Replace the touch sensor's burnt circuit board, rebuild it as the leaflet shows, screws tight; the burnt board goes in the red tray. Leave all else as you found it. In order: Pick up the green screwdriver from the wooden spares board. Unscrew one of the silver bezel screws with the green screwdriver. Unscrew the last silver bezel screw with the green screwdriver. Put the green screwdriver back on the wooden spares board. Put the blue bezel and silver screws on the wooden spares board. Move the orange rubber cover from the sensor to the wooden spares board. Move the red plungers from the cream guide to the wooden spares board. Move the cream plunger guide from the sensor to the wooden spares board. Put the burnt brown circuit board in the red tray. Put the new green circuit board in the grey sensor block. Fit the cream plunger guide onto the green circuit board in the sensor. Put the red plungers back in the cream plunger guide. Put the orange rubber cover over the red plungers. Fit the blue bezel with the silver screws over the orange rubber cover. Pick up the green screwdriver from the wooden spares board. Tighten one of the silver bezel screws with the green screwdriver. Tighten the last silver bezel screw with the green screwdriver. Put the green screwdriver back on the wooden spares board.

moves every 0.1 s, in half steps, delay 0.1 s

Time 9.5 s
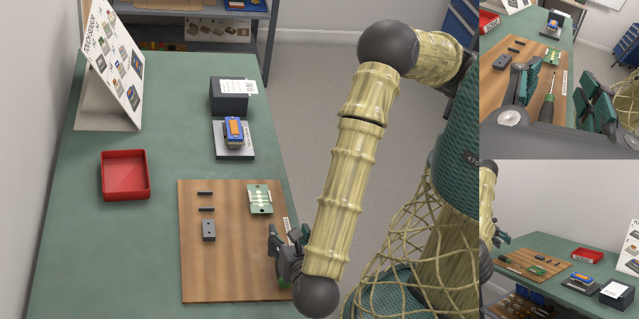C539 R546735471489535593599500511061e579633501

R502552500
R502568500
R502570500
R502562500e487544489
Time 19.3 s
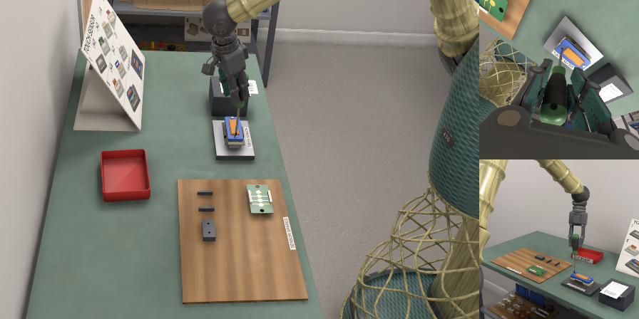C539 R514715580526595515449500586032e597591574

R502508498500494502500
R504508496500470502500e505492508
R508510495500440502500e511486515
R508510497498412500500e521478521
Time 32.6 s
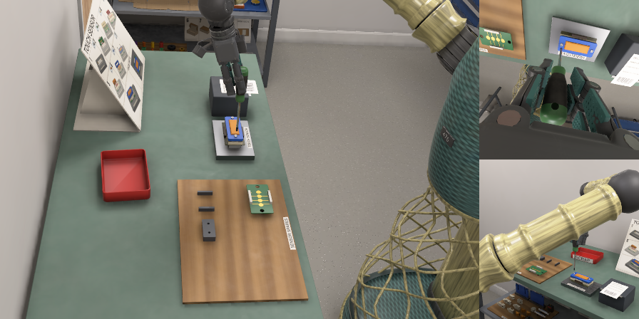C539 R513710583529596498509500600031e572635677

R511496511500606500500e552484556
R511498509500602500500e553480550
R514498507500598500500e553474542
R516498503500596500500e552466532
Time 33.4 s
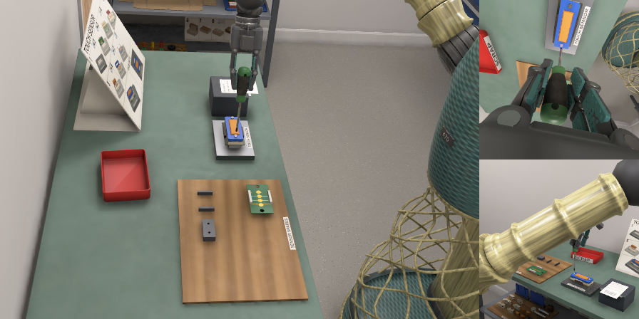C539 R518710586496595471599500486031e595618692

R513498493500588500500
R509496491500586498500
R507496488502584498500e531398400
R507498486502582500500e530402382
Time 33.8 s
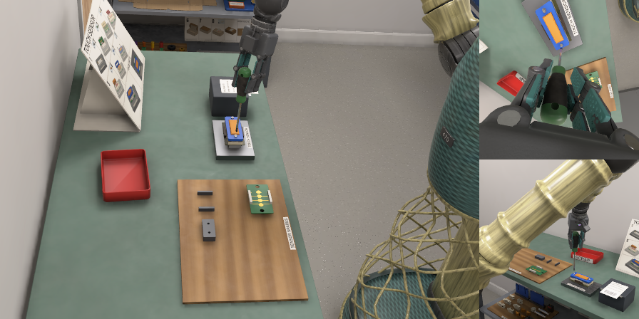C539 R520710585479596479570499428031e603598675

R505498490500580500500e529406368
R505496488500580500500e528416356
R501496486502580500500e524430349
R499498486502580500500
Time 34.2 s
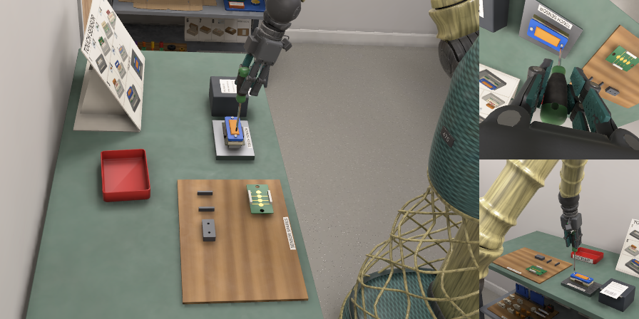C539 R521710583472596493523499403031e608583653

R497498488500586500500
R497498488500590500500e512476352
R493498489500596500500e504492358
R489500489500606500500e494506357
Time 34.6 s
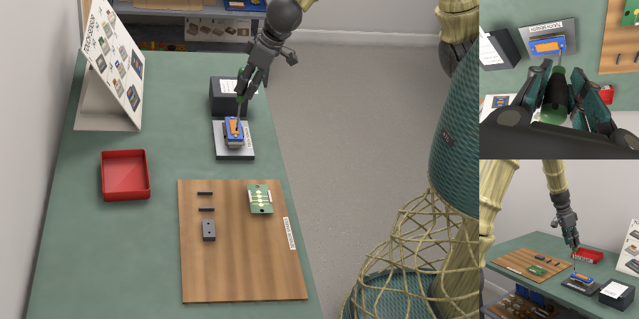C539 R521710580475596514451500413031e613573612

R483500491500614498500e485518369
R483500491502616498500e476528386
R484498495502614500500e472534408
R484498505500616500500e469536424
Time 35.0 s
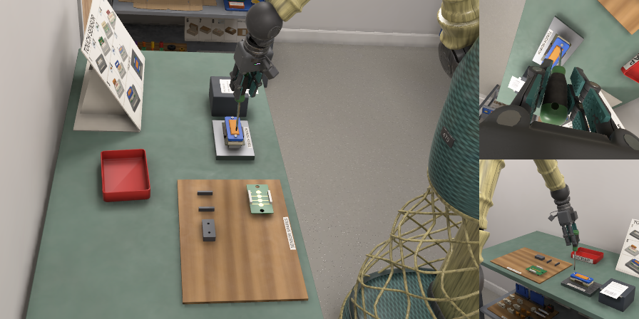C539 R518710578492596528404501471031e610577592

R485500507500614500500e464538443
R485500509500614500500e463536457
R489500509502604500500e468530472
R493500512500586500500
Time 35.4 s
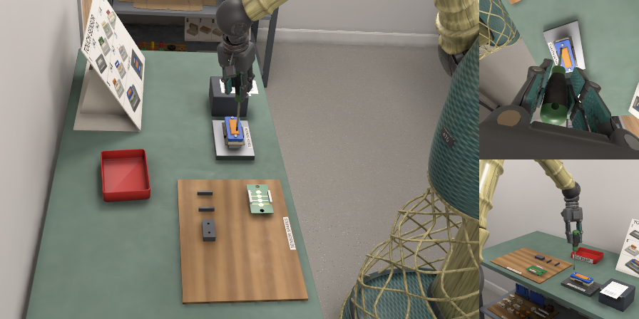C539 R515710579516596524417500555031e602585578

R497500510500556500500
R500498506500524500500
hold
hold
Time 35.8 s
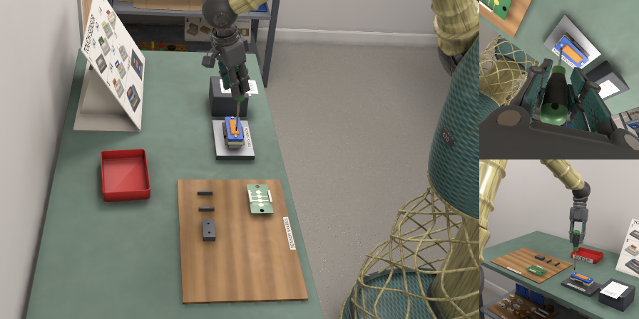C539 R513710581525596515449500586031e599588576

hold
R500512500
R500524498
R498526498
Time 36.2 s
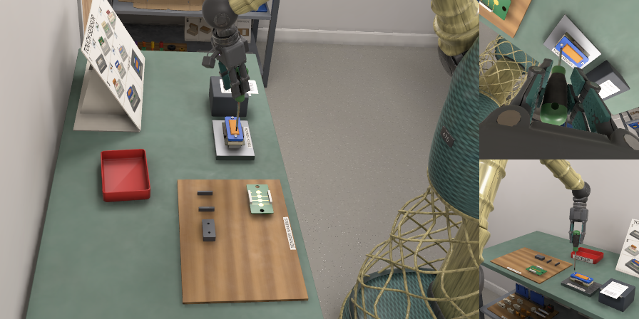C539 R513711581525596515449500586031e599588576

R498520498500496500500
R502510496500472500500
R509508493500440502500e514490507
R511510491500412502500e523478516
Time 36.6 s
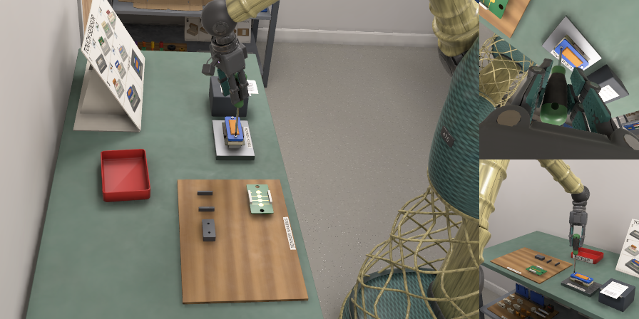C539 R513715580524596517441500581031e597590575

R513510491500392500500e528472528
R514510495498384498500e529466544
R516508497498382496500e530464562
R518508501498382496500e524464582
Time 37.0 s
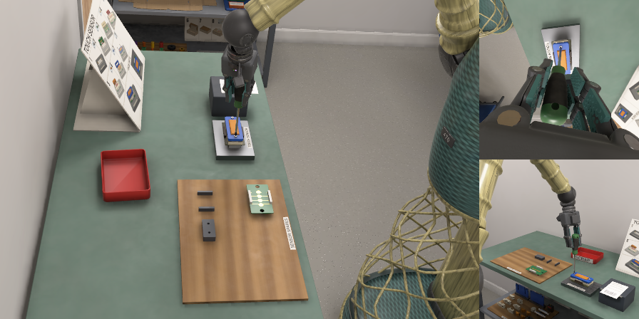C539 R516715578500595530400498507031e606581583

R518508505498382496500e519468602
R515508509498382494500e510474621
R515510511500384494500e500484642
R513510513500392494500e491498656
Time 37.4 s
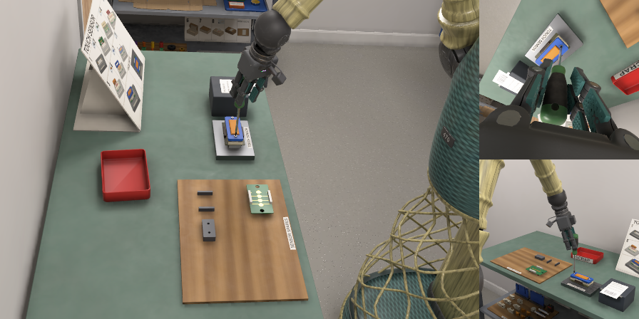C539 R520715579476595520432499427031e611574606

R511510515500402494500e483514663
R507510517500410494500
R505510516500418494500
R503510514502422494500
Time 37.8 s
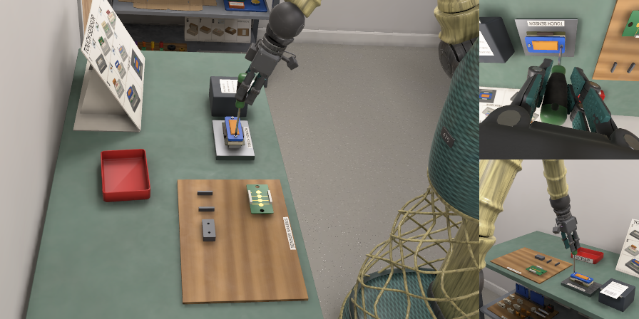C539 R521715582468595500498499400031e609578638

R499510516502422494500e463578664
R497510516502424494500e459594662
R495510516502424496500e462602646
R491512513502422496500e463608624
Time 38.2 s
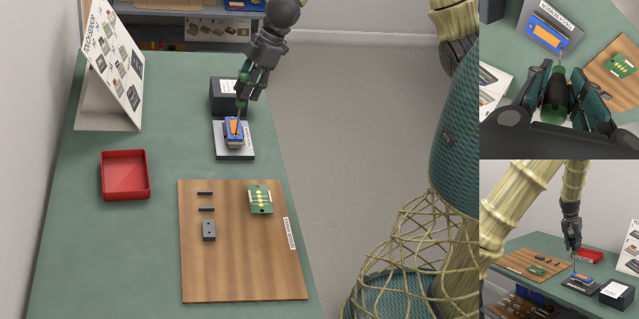C539 R521714584474595483553500415031e603596672

R489512511502418498500e463610604
R487512509502414500500e460606581
R486512505502412500500e458596557
R486512503502412502500e458582533
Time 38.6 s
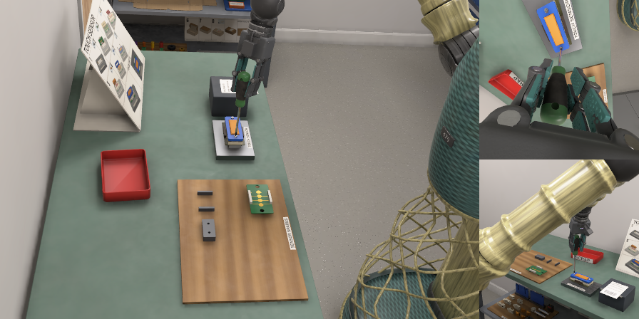C539 R519714587490596472593499463031e595618691

R486512499502412502500e457568515
R486512495502412502500e454556497
R484512495500408502500
R486512493500404502500
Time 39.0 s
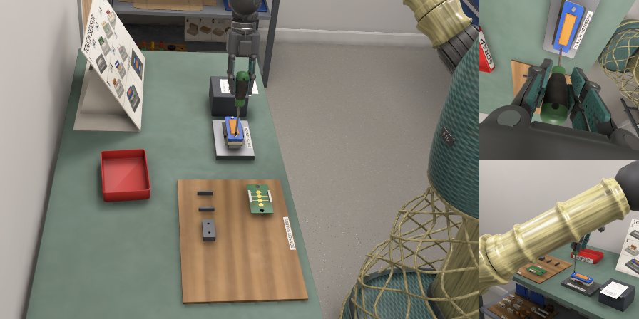C539 R516714587509596472596499529031e585631691

R487512489500400502500
R491510487500396504500e447528454
R491510483500392502500e447526450
R495510482500390502500e452518447
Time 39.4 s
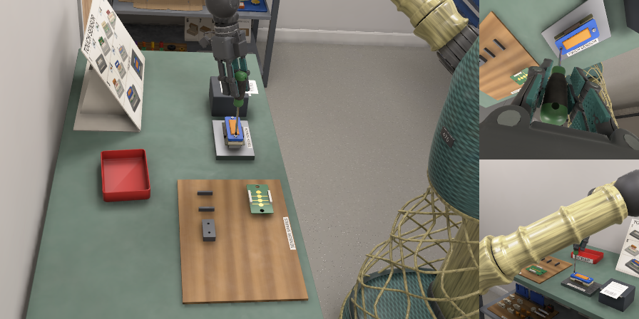C539 R513714585526596486549499587031e574636681

R499510482498386502500e460512447
R505510482498386502500e467510454
R505510484498402500500e474510464
R507510490498424500500e483508479
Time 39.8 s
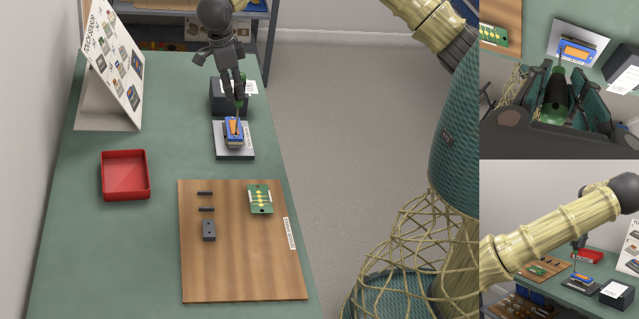C539 R513714581527596510468499595031e567637670

R506510494498458500500
R504510500498486500500
hold
hold
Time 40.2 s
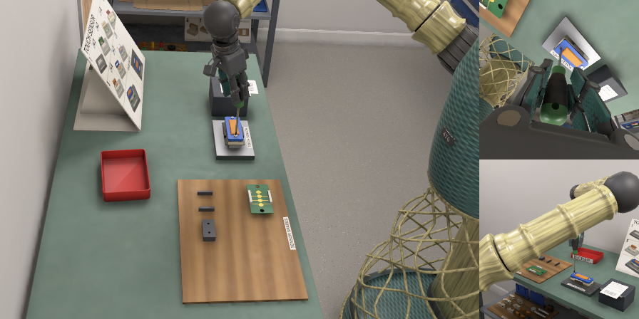C539 R513714580523596517444499583031e566637669

R500496498500504498500
R498480500500514498500
R499474508498538500500
R501478514498562500500
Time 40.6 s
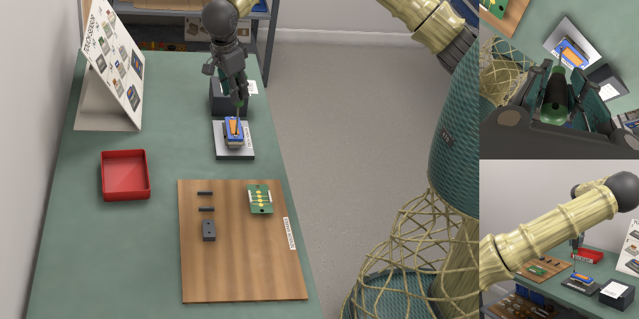C539 R513712580526596515452500588031e567636670

R501488516500586500500e523498538
R501496516500606500500e533498550
R503500514500612500500e540494557
R509498515500610500500
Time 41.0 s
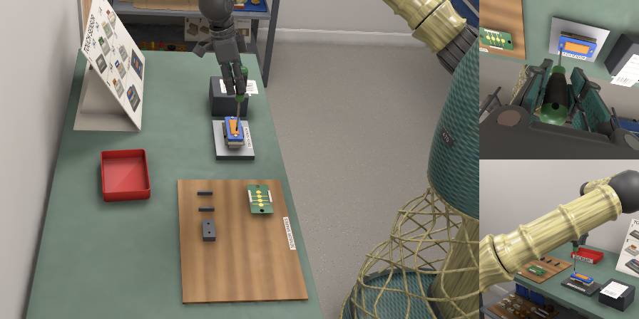C539 R513710583529596498509500600031e572635677

R511498511500606500500
R512498507500604500500
R514498507500600500500e553476542
R514498505500594500500e550474534
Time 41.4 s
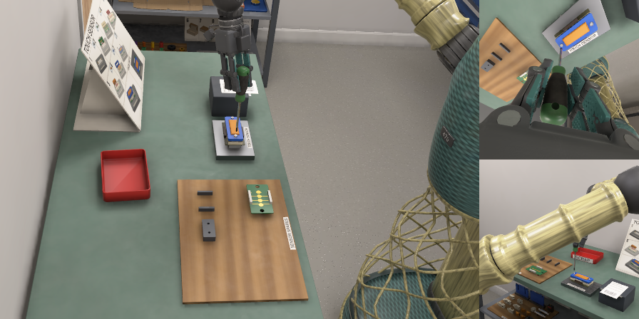C539 R515710585518596477579500561031e582631688

R514498501500592500500e547462519
R516498497500592500500e546446503
R516498495500588500500e545434487
R514496495500588500500e540424467
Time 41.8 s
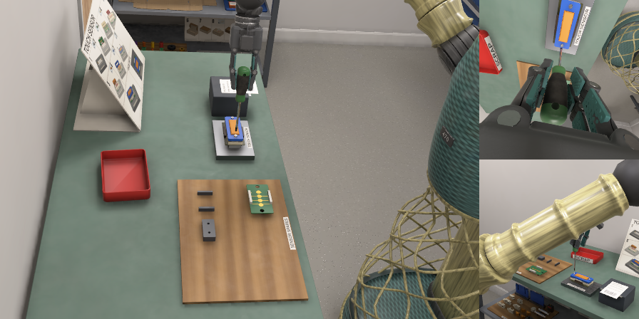C539 R518710586496596471599500486031e595618692

R509496491502588498500e534412444
R509498489502586498500
R509498487502584500500
R509496491500580500500
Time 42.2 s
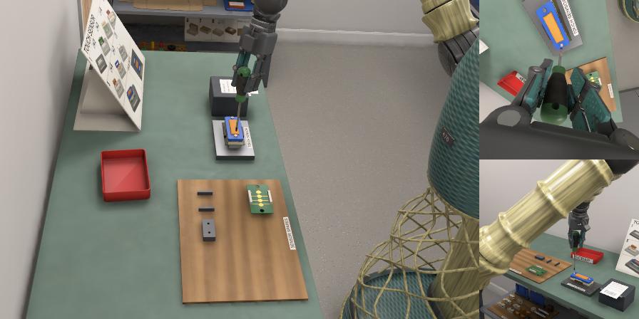C539 R520710585479596479570500428031e603597675

R507496490500580500500e529408372
R503498490500580500500e526418357
R501498486502580500500e525430347
R501498484502582500500
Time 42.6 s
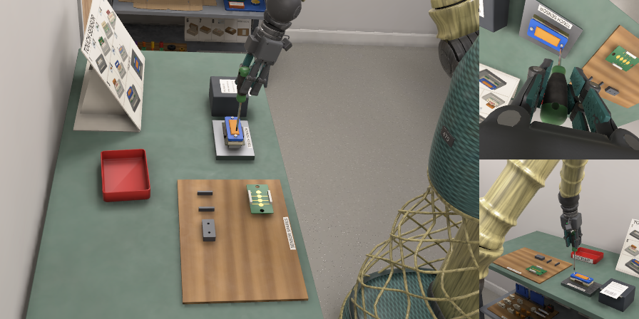C539 R521710583472596493523499403031e608583653

R499498488500586500500
R495498488500590500500e510476354
R489498489500598498500e502492358
R485498489500606498500e496506357
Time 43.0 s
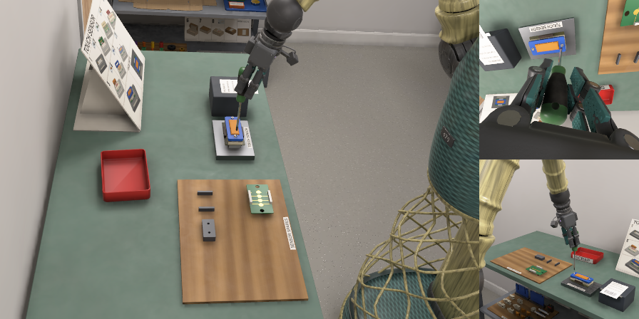C539 R521710580475596514450500413031e612574612

R487498487502612500500e487518369
R487500491502614500500e478526386
R484500499500616500500e470532406
R484500503500616500500e467538426
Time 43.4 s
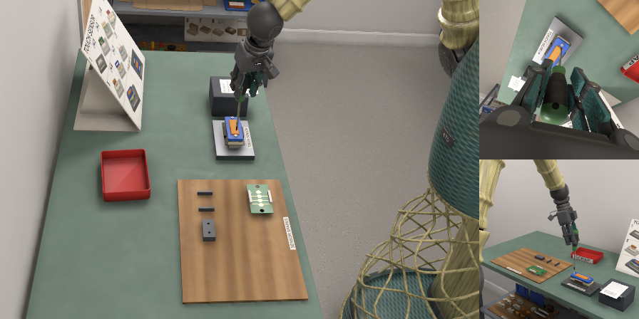C539 R518710578495596528402500481031e608579587

R485500507500614500500e464538443
R485500509500614500500e463536457
R489498511500604500500e466530472
R493500510502586500500e475524484
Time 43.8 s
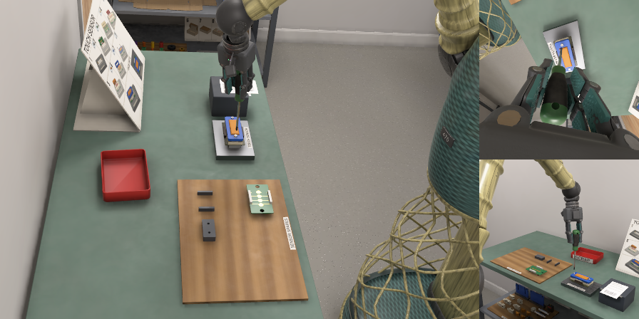C539 R515710579516596524417500555031e603585579

R498500506502558500500e484514493
R498498504500524500500
hold
hold
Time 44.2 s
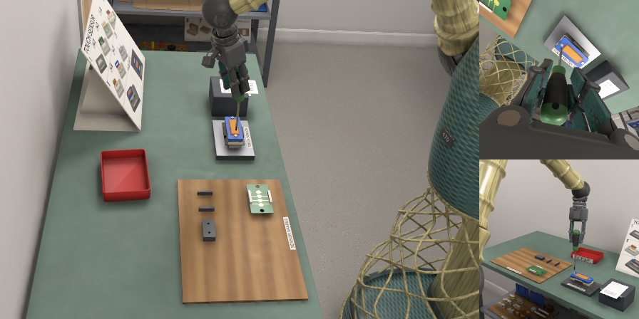C539 R513710580525596515449500586031e599588577

hold
R502512500
R502524500
R500526500
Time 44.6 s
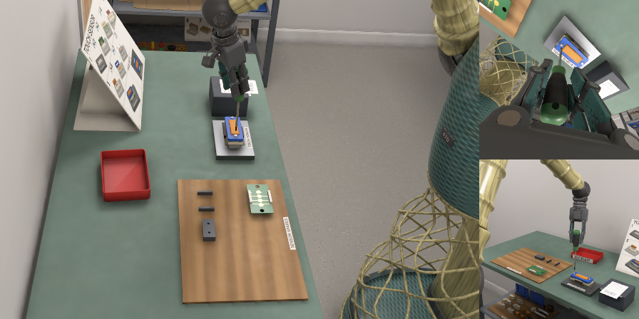C539 R513711580525596515449500586031e599588577

R500520500500496500500
R502512496500472500500
R507508492500440502500
R511510491500412502500e523480512
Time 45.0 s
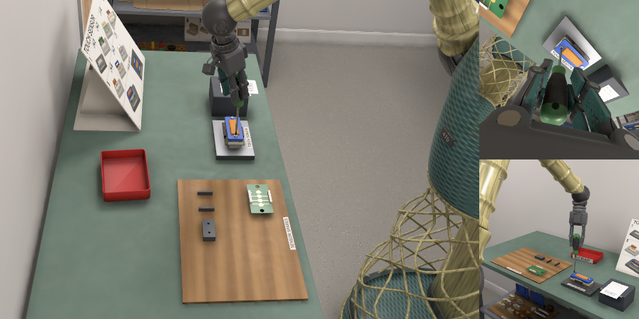C539 R513715580524596517441501581031e597589577

R513510491500392500500e528472528
R515510491500384498500e531466544
R518510497498382498500
R518508503496382496500
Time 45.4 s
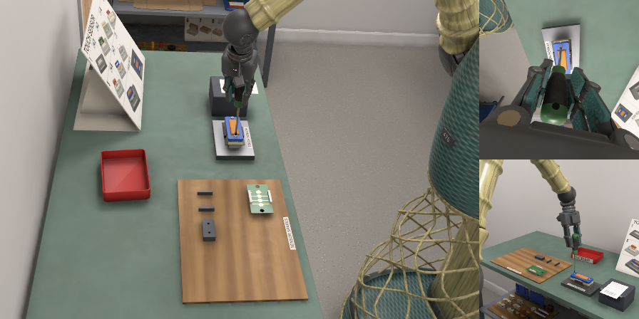C539 R517715578500595531400498507031e607581583

R516508505498382494500e517468603
R516510507500382494500e507476625
R515510513498384494500e500484644
R513510515498392494500e491498658
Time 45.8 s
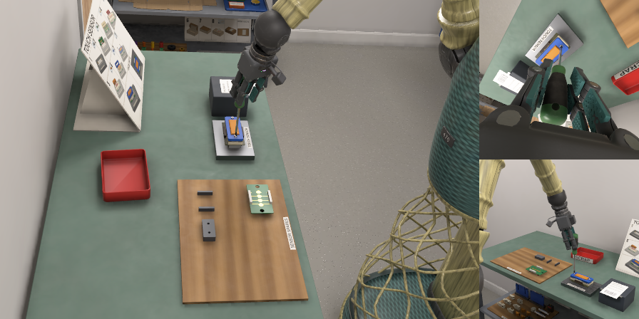C539 R520715579478595523424499435031e611575598

R511510515500402494500e481514665
R507510517500410494500e474530667
R505510514502416494500e468546666
R501510514502422494500e467562664
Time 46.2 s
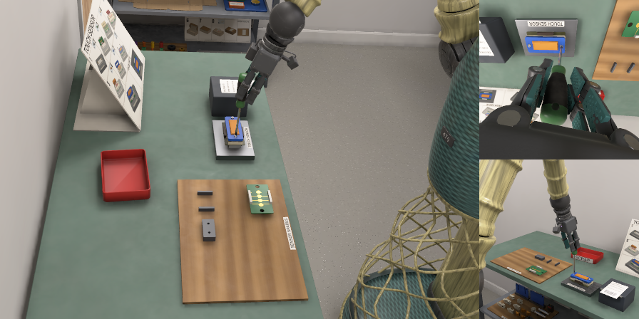C539 R522714582468595500498499400031e609578639

R499510514502424494500e465578660
R497510514502424494500e463592654
R495512514502422496500e464600642
R491512515500422496500e463606624
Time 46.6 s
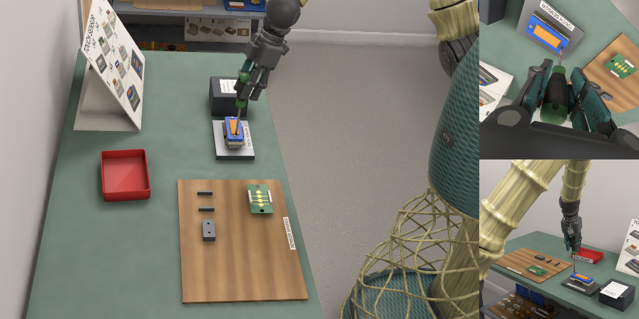C539 R521714584474595484553500415031e602596672

R491512511502418498500e462610608
R487512509502414500500
R486512505502412500500
R484512505500414500500
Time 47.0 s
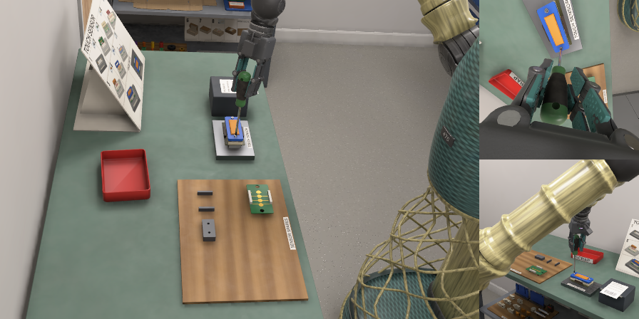C539 R519714586490596472593499463031e595618691

R486512501500414502500e457572517
R486512499500410502500e454560499
R486512493502406502500e449548482
R487512489502404502500
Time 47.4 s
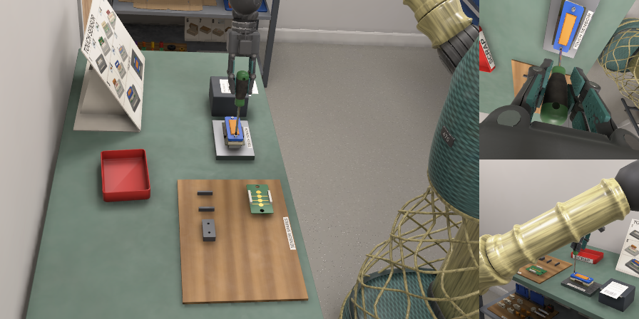C539 R516714587509595471596499529031e585631692

R487512489500400502500
R491512487500398502500
R493512483500394502500e449522448
R497510482500388502500e452522447
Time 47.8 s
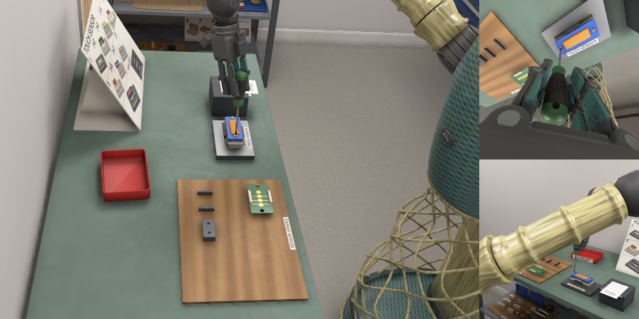C539 R513714585526596486549500587031e574636681

R497510480500386500500e456516445
R501510480500388500500e463512451
R505510484498402500500
R507510488498422500500
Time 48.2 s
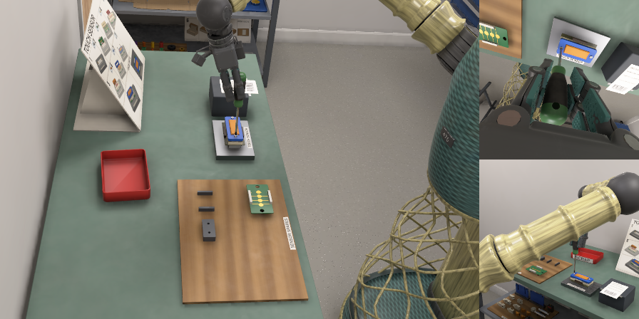C539 R512714581529595508477499597031e567637672

R506510494498456500500
hold
hold
R498496502498506498500
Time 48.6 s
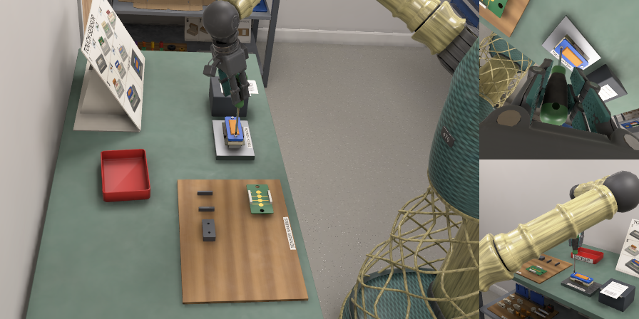C539 R513714579524596517444499583031e566637668

R502480502498514500500
R501474508498536500500
R501478512500562500500e518496527
R501490516500588500500e523500540
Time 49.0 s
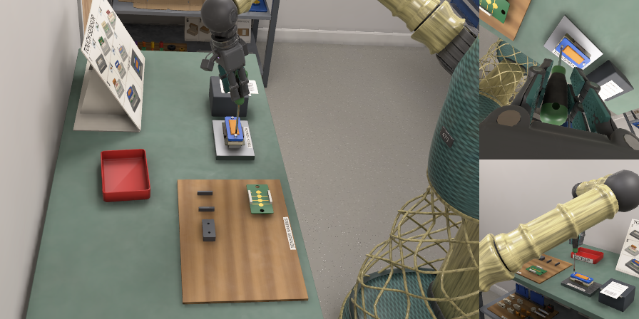C539 R513710581527596511462500593031e568636672

R501498516500606500500e533496550
R505498514500612500500e540490555
R509498513500610500500e546486555
R509498511500606500500e550484554
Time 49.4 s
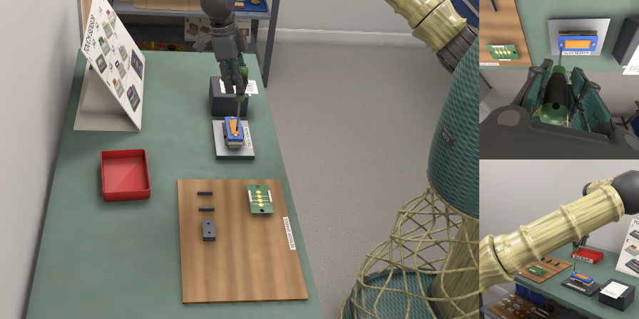C539 R514710584527596489540500592031e577634683

R509498509500604500500e553480548
R512498507500600500500e553472540
R514498503500594500500e550466530
R514498501500592500500e547458517
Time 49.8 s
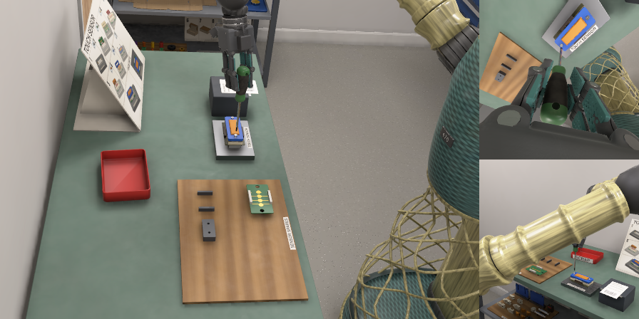C539 R516710586514596474589500546031e585630690

R514498497500590500500e546448503
R514498497500590500500e543434485
R515496493502588500500e538422467
R513496489502588500500
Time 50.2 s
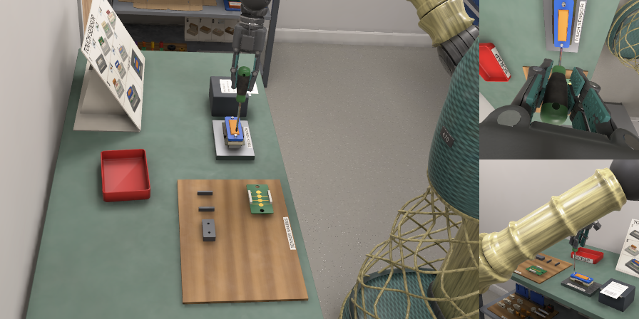C539 R519710586491595472595500470031e597614690

R509498491500586498500
R507498490500584498500
R507498490500582500500e532402384
R505496488502580500500e531408368
